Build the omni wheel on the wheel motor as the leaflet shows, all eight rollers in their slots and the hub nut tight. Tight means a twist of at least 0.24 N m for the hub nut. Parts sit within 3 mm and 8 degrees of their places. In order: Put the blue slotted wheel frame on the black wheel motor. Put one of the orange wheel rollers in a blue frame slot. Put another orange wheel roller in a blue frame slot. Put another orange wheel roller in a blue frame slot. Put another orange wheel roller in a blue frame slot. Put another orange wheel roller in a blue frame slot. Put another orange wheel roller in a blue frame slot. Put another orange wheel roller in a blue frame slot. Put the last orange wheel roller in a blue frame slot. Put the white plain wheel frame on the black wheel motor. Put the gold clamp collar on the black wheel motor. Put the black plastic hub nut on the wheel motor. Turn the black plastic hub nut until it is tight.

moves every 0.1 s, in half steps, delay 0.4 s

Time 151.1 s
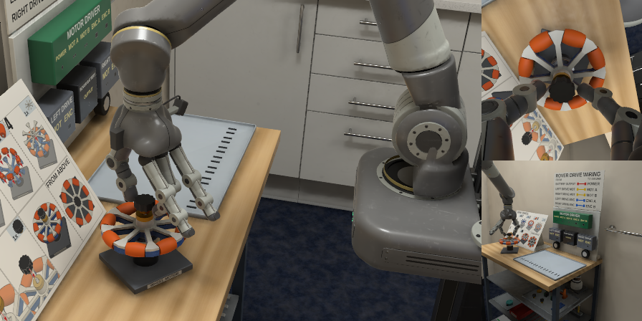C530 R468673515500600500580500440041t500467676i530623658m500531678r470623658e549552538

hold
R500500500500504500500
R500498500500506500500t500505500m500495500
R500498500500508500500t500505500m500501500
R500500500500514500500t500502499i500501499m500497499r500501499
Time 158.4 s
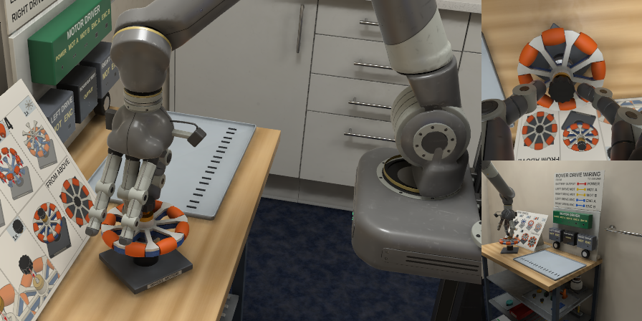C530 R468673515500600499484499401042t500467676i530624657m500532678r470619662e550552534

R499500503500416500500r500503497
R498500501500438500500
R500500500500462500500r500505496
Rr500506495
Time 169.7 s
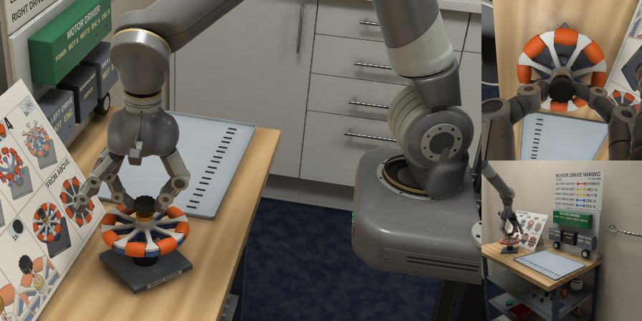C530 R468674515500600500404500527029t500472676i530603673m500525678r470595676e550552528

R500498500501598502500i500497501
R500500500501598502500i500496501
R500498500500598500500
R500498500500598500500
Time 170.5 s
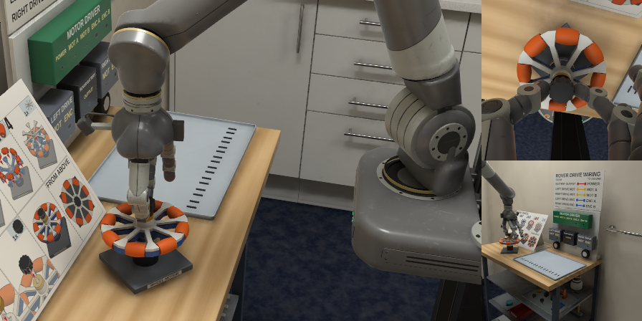C530 R468674515500600500524500597029t500472676i530594676m500525678r470595676e551552523

R500500500500598500500
R500498500502598499500
R500498500502586499500
R500500500500564500500
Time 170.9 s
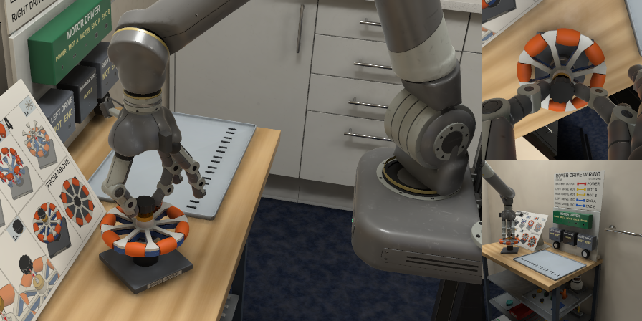C530 R468674515500600499579500561029t500472676i530594676m500525678r470595676e551552521

R500498500500540500500
R500498500500518500500
hold
hold
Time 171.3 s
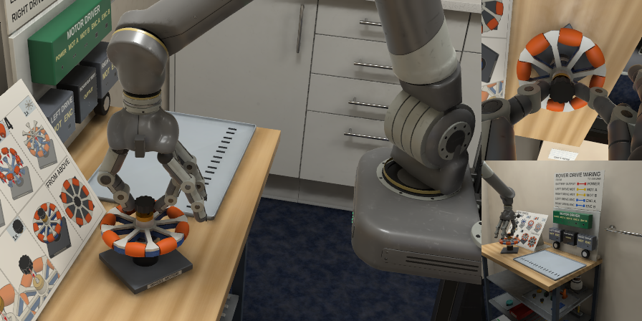C530 R468674515500600500600500497029t500472676i530594676m500525678r470595676e551552518

hold
hold
hold
hold
hold
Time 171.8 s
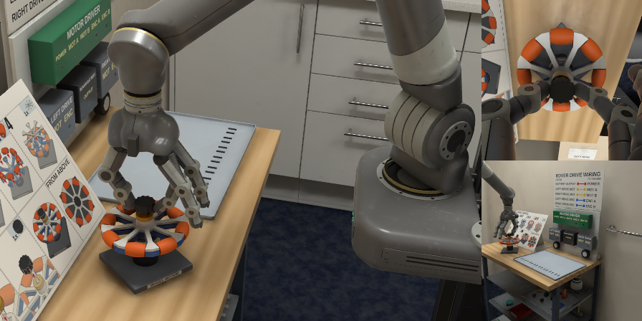C530 R468674515500600500599500484029t500472676i530594676m500525678r470595676e552552517

R500498500500498500500t500506498m500490497
R500498500500496500500t500501500m500499500
R500498500500490500500t500499500m500501500
R500498500500480500500t500497500m500502500
R500498500500460500500t500496500m500503500
R501500502500438500500t500496500m500504500
R501500502500418500500i500510495r500510495
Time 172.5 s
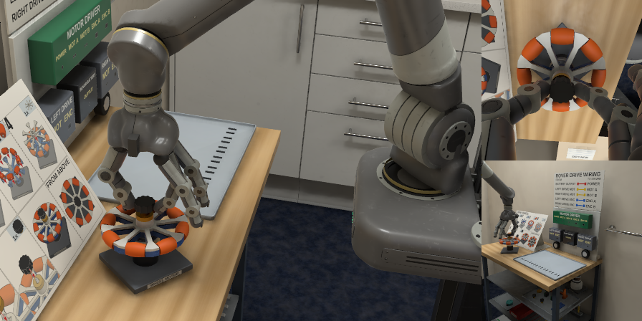C530 R468674515500600500599500486031t500472676i530594676m500526678r470595676e552552517

R500500500500406500500t500498500i500516492r500519489
R500500500500404500500i500522488r500520488
R500500500500404500500i500516490r500519487
R500500500500402500500i500514490r500513491
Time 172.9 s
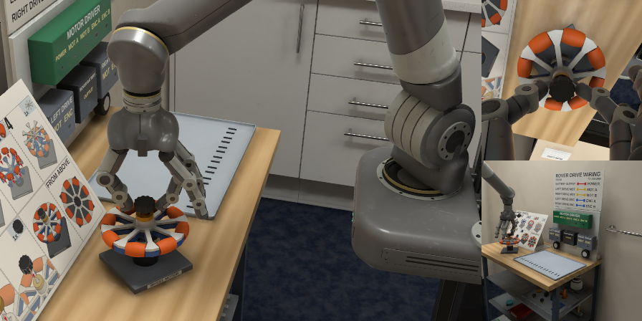C530 R468673515500600500597500525039t500468676i530594676m500530678r470595676e551552519

R500500500500402500500i500509493r500508494
R501500502500402500500i500506495r500504497
R501500502499404498500i500502498r500501499
R500498500499404498500i500501498r500503497
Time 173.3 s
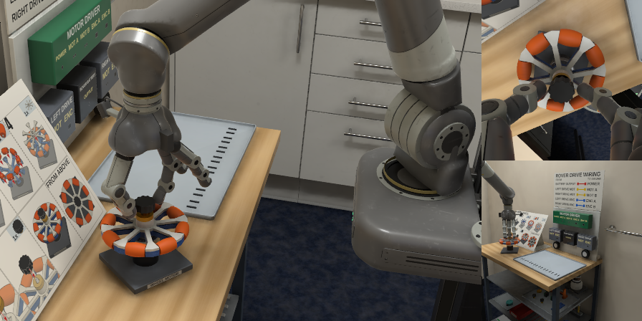C530 R468673515500600500553500585041t500467676i530616664m500531678r470618662e551552522

R500500500498402501500i500503497r500502498
R502500499498402501500i500505496
R502498499500404500500i500503497r500503497
R500500500500404500500i500503497
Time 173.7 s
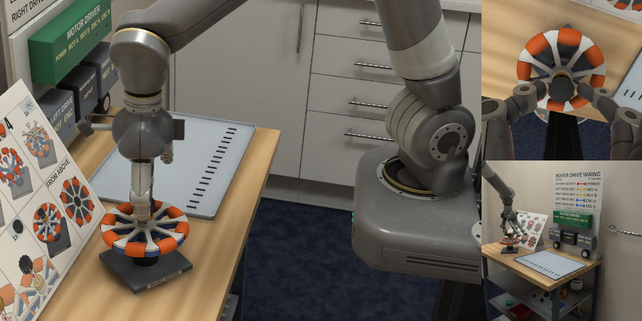C530 R468674515500600500480500598041t500467676i530622660m500531678r470623659e551552525

R499500503500402500500
R501500502500404500500
R500500500500404500500
R500500500500402500500
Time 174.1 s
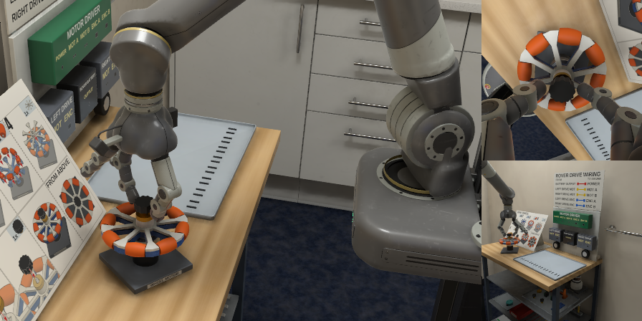C530 R468673515500600500417500556041t500467676i530624658m500531678r470622659e551551528

R500500500500404500500
R500500500500404500500
R500500500502402499500
R500500500502402499500
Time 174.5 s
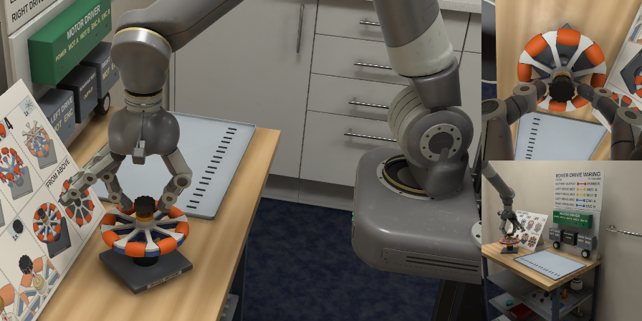C530 R468674515500600500401500483041t500467676i530624657m500531678r470622659e550551530

R500500500500404500500
R500500500500408500500
R500500500500426500500
R500500500500450500500
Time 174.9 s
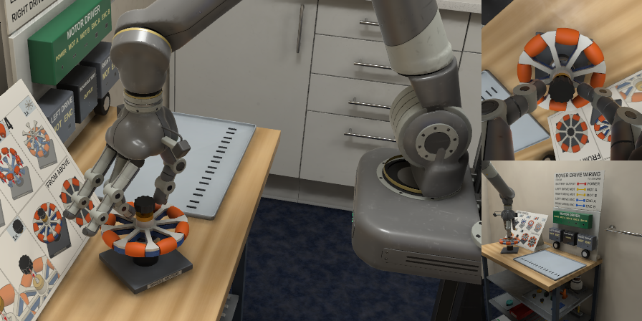C530 R468674515500600500441500420041t500467676i530625657m500531678r470622659e549552533

R501500502500476500500
R501500502500494500500
hold
hold
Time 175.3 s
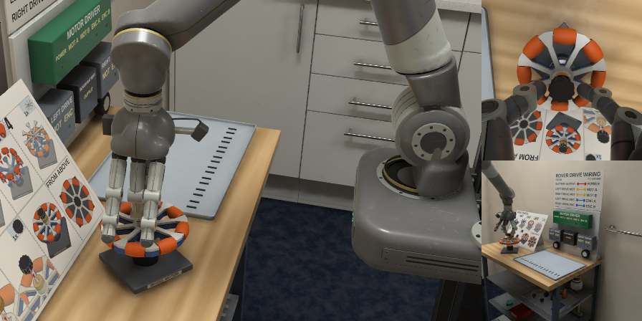C530 R468674515500600500495500400041t500467676i530625657m500531678r470622659e549552535

Rt500505500m500494500r500502498
hold
Rt500505500m500494500
Rt500505500m500494500
Rt500505500m500499499
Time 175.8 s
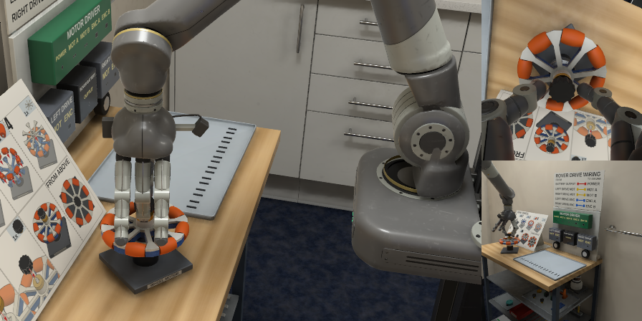C530 R468674515500600500506500400040t500467676i530625657m500530678r470622659e549552535

Rt500504498i500499501m500492497
R500500500t500512496i500494505m500479492r500499500
Rt500520492i500493506m500467486r500496503
R500498500500520500500t500522491i500492506m500465484r500493505
R500498500500558500500t500522491i500492506m500465484r500494504
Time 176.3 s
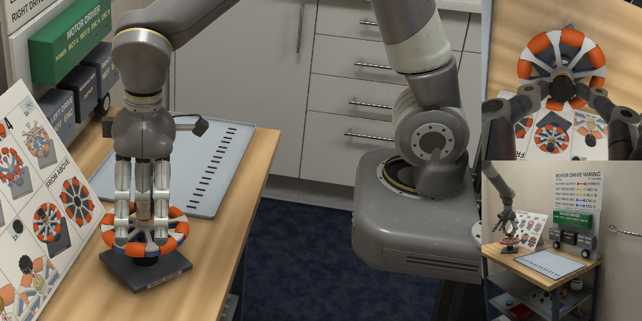C530 R468674515500600500506500400031t500473676i530625657m500526678r470621660e549552535

R500498500500582500500i500492506r500496503
R500498500500590500500i500492505
R500498500500590500500i500492505r500501499
R500498500500590500500i500492505
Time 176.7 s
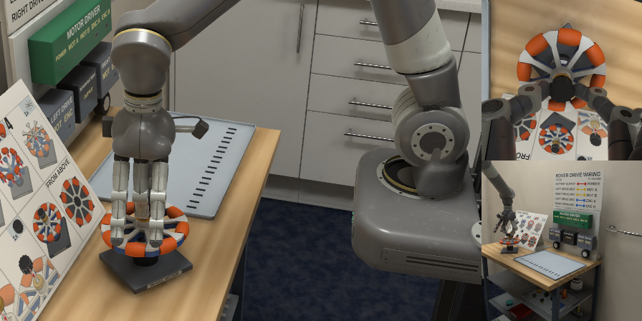C530 R468674515500600500485500401027t500474675i530616664m500524678r470610669e549552534

R500498500500590500500i500492505
R500498500500588500500i500492505
R500498500500590500500i500492504
R500498500500590500500
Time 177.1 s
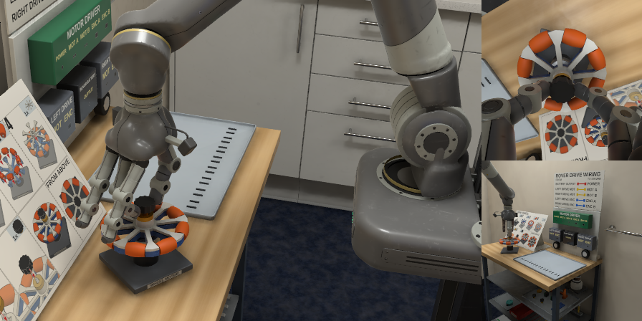C530 R468674515500600500431500428027t500473675i530607670m500524678r470607671e549552532

R500498500500590500500
R500498500500588500500i500497501m500466485r500505497
R500496500500588500500
R500496500500590500500
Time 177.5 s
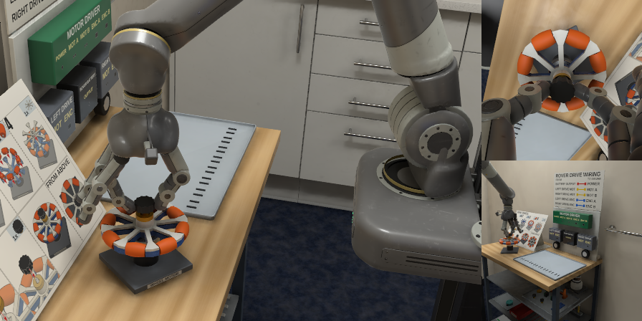C530 R468674515500600500400500490027t500473675i530598675m500524678r470603673e550552530

R500498500500590500500
R500498500500590500500
R500496500500590500500
R500496500500590500500
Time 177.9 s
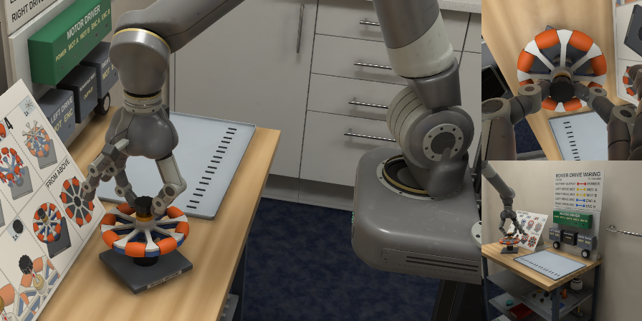C530 R468674515500600500417500556027t500473675i530594676m500524678r470606671e550552528

R500498500500576500500
R500496500500554500500
R500496500500540500500
R500496500500536500500
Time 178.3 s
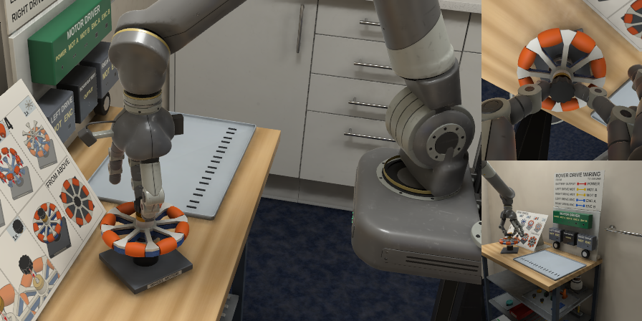C530 R468674515500600500474500597027t500474675i530594676m500524678r470608670e551552525

R500496500500536500500
R500496500500536500500
R500496500500536500500
R500496500500536500500
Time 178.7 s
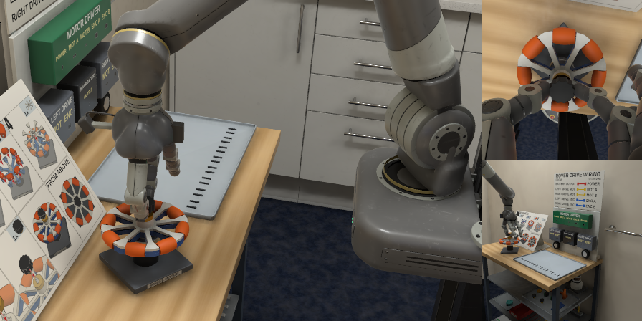C530 R468674515500600500518500598027t500474675i530594676m500524678r470608670e551552524

R500496500500538500500
R500496500500538500500
R500496500498536501500
R500496500498538501500
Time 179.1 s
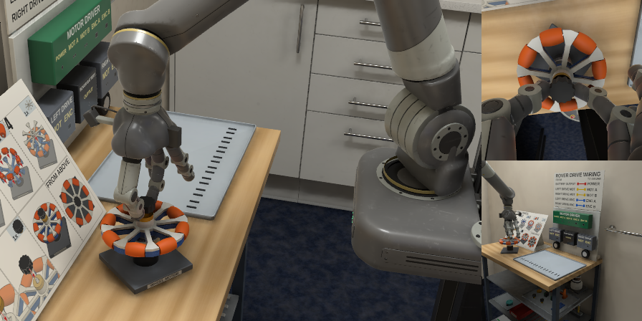C530 R468674515501600500544500590027t500474675i530594676m500524678r470608670e551552522

R500496500500538500500
R500496500500538500500
R502498499500530500500
R502498499500516500500
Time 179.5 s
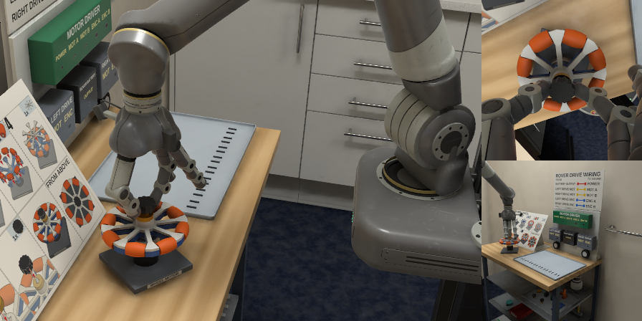C530 R468674515500600500564500577027t500474675i530594676m500524678r470608670e551552522

hold
hold
hold
hold
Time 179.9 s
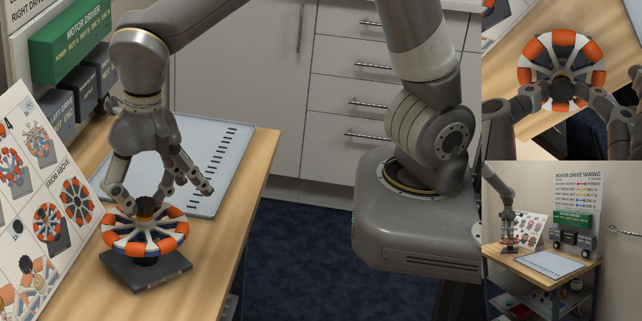C530 R468674515500600500580500560028t500474675i530594676m500524678r470608670e551552521

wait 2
Rt500511497m500482494
Rt500501500m500499500
Rt500498500m500501500
Rt500497500m500502500
Rt500497499m500503499
Rt500495500i500509496m500505500r500505497
Ri500517491r500511492
Ri500520488m500503500
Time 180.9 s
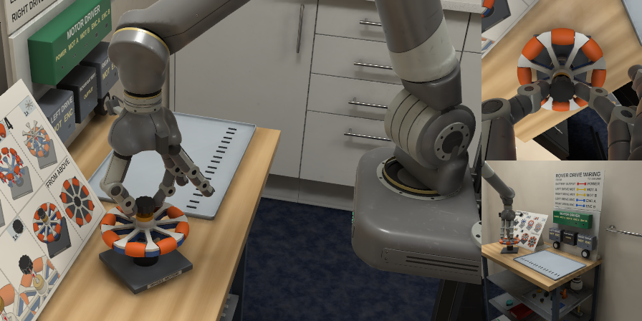C530 R468674515500600500580500560032t500471676i530594676m500527679r470608670e551552521

Ri500516489m500501500r500507495
Ri500514489r500505495
R500498500i500510493r500506495
Rr500507494
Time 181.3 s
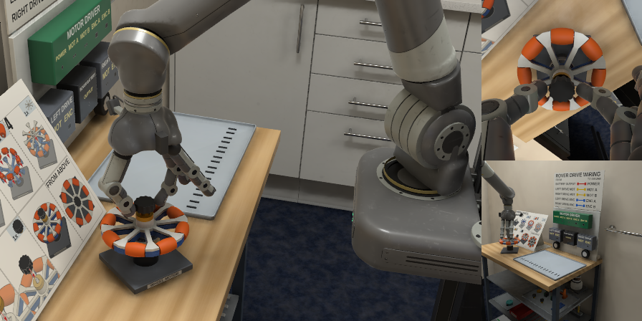C530 R468674515500600500581500559040t500468676i530602673m500531678r470611668e551552521

Ri500504497
hold
hold
hold
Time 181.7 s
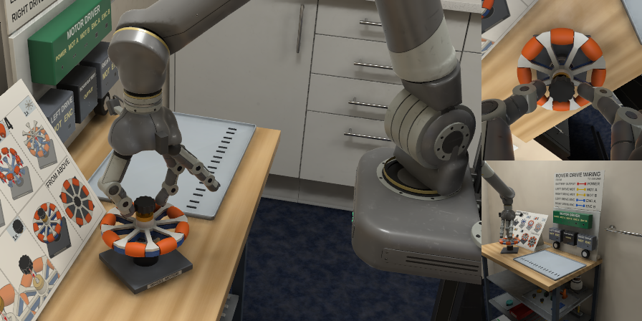C530 R468673515500600500581500559042t500467676i530623659m500532678r470621660e551552521

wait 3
R500492500t500496500m500504500
R501482502t500491500m500509500
R502466504
R505452506
R512442512
